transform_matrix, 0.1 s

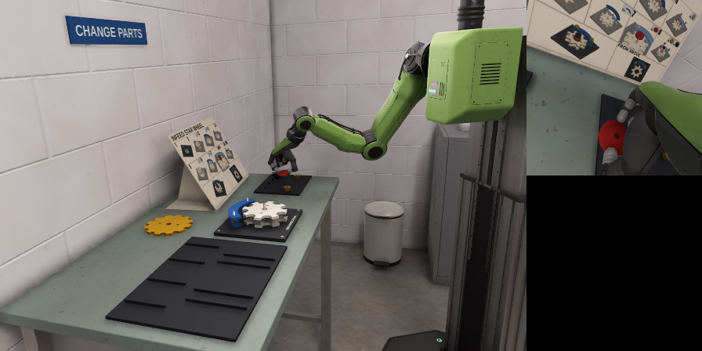R 492 -352 90, -9 4 -100, 64 -76 -9, 26, tips 16 18 107, 16 75 108, 6 44 65, -10 42 57. Base. Camera 798 1038 512, -16 -95 -29, -98 18 -5
matrix: 0.760 0.644 -0.088 0.492 0.649 -0.760 0.041 -0.352 -0.041 -0.089 -0.995 0.090; gripper: 0.026; thumb: 0.016 0.018 0.107; index: 0.016 0.075 0.108; middle: 0.006 0.044 0.065; ring: -0.010 0.042 0.057
base: 0.000 0.000 0.000

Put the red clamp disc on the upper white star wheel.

matrix: 0.649 0.754 -0.100 0.512 0.761 -0.646 0.062 -0.313 -0.018 -0.117 -0.993 0.093; gripper: 0.011; thumb: 0.016 0.024 0.106; index: 0.017 0.069 0.106; middle: 0.007 0.045 0.063; ring: -0.010 0.043 0.056
